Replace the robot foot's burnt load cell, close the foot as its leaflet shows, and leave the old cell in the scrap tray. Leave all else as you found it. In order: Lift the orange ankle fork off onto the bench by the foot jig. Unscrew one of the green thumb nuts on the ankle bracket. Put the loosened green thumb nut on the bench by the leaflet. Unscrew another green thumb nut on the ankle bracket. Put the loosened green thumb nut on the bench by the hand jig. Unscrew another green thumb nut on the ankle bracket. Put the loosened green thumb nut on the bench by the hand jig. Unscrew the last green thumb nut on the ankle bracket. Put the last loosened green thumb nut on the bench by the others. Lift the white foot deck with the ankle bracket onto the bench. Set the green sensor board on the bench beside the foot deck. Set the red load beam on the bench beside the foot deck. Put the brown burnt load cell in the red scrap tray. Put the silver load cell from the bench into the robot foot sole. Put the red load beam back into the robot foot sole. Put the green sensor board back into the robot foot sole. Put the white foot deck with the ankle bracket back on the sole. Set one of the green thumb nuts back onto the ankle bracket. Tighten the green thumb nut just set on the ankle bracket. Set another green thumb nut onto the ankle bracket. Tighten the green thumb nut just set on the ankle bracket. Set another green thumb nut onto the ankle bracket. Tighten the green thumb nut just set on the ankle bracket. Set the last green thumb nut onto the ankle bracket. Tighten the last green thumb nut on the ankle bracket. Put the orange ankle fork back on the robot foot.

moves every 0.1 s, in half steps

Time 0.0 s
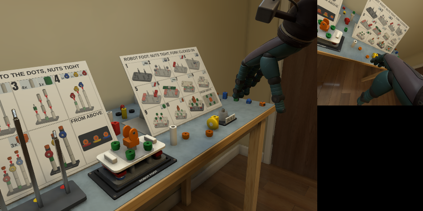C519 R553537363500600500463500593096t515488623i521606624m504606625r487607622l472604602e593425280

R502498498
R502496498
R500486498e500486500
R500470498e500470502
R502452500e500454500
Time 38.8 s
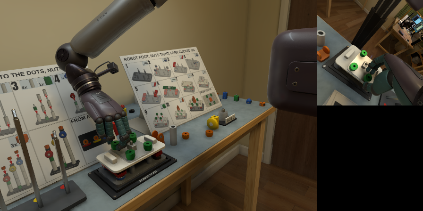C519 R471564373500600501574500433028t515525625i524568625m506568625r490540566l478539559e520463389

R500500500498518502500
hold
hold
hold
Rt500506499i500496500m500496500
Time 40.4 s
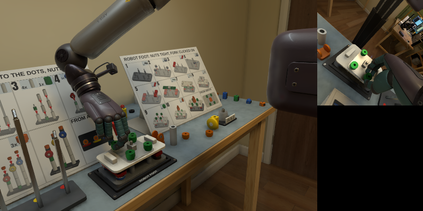C519 R470564373499600500580500440014t516532624i524562624m506560624r490540561l479539555e519464389

R504496494502376500500t502527488i498488495m500490495r500500497l500500498
R506498496502360500500t501530486i497487495m500489494l500500498
R506498496502354500500t500529487r500501497l500501498
R506496498502352498500m500489495l500501498
R508496500502352498500t499528487
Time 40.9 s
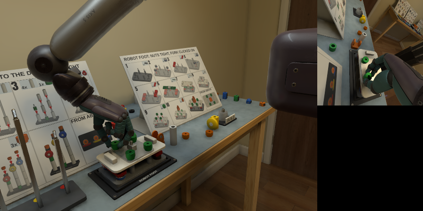C519 R470564373499600500596501528013t518533623i523562624m505560624r490541557l479540552e512458380

R508498500502352498500t498527488m500490495r499501499l500501499
R508498502502352498500t498526489i499487496m500491496
R506496502502352500500t497524490i499488496r500501499l500501499
R506496502502352500500r500502499
R506498502500352500500t498522491i498490496m501491496
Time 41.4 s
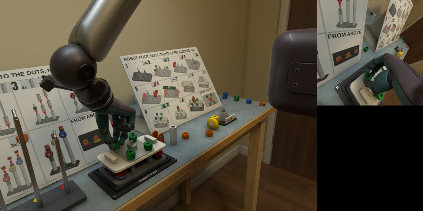C519 R471564373499600500526500597013t516533623i524561624m505560624r490542556l478541551e514445377

R506498504500352500500t498521492i498491497m501492497
R506498502502352500500t499520492i498492497
R504496502502352500500m500493497e572462539
R504498502502352500500i498493498
R502496502500352500500e599490567
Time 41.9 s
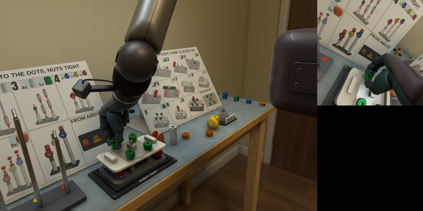C519 R470564374499600500431500573013t513532623i524560624m506561624r490543556l478542551e526436383

R504498502500352500500t502523491i498492497m500491496
R502498502502352502500
R502498502502350502500
R502498504502352502500
R502498504502352502500t503526490e579598567
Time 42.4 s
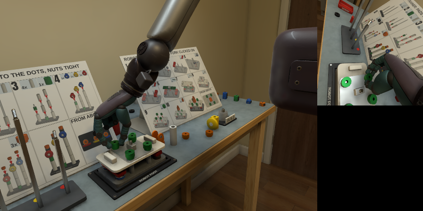C519 R470564373500600499402500479013t513531623i523560624m506560624r490543556l478542551e546442397

R502496504502352502500
R500498504500352502500t503527489i499492497m500491496
R500498502500352502500
R500498500500352502500i499491497
R502498498498360500500
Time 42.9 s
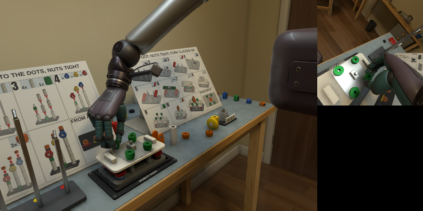C519 R470564374499600501467501405013t515533623i524561624m506560624r490543556l478542551e547460403

R504498498498374500500
R504496496498404498500t500525490
R504498496500440498500
hold
Rt501524491
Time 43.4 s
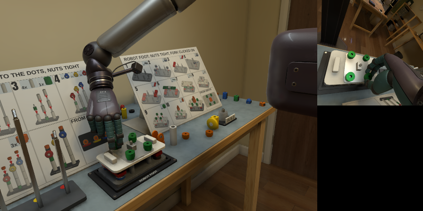C519 R470564374499600500528500404013t514533623i524561624m506560624r490543556l478542551e534466399

hold
hold
R504496498500504500500t500518494i498493498m500493497
R504494498500512500500t500506498i499498499m500498499
R504490498500534500500t500499500i500501500m500501500
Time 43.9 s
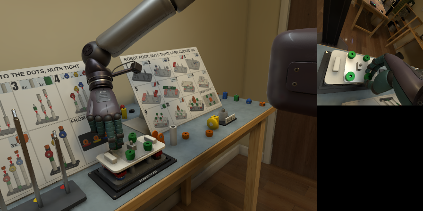C519 R471564374500600500527500404014t514532624i524561624m506561624r490543556l478542551e534465399

R502486498500562500500t500497500i500503500m500503500
R502486498500596500500t500496500i500505500m500505500
R504490500500626502500i500504500m500504500
R504496500498644502500i500501500
R504498502498652502500
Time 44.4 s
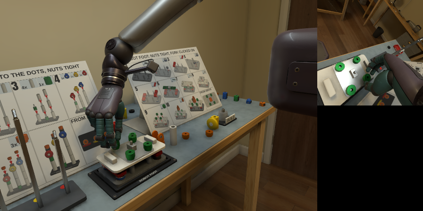C519 R470563373500600501463501407024t514527624i524566624m506566624r490543556l478542551e547458403

R502498500498656502500t501499500i500500501m500501500r500498504l500499504
R502498500498658502500t501498501i500502501m500502501r500499504l500499503
R502496500498658502500r500498507l501498506
R504496502500658502500i500502500l500500503e403402415
R506496506502656502500r500499505l500500503
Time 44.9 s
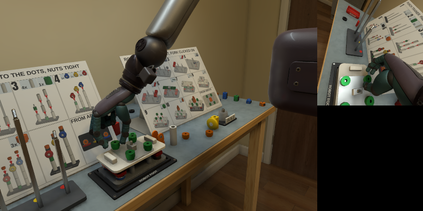C519 R470563372500600498401500489028t515525625i524567625m506568625r490541562l478540556e545439395

R508498508504658500500r500500502l500500502e371446395
R508498510504658498500r500500502e373470397
R510498506504658498500e385492405
R510498504504656496500r500500501l501500501e399512421
R510500498502656496500r500500501e417530441
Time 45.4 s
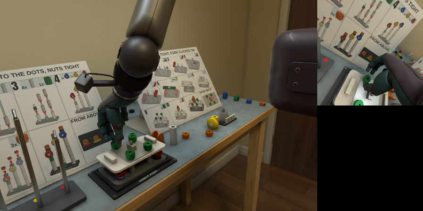C519 R470562374498600499444500583028t515525625i524568625m506568625r490540565l478540558e522433377

R508500496500656496500
R508500494500656496500l500499501
R506500492498656496500
R504500492498656498500
R504500492498656498500
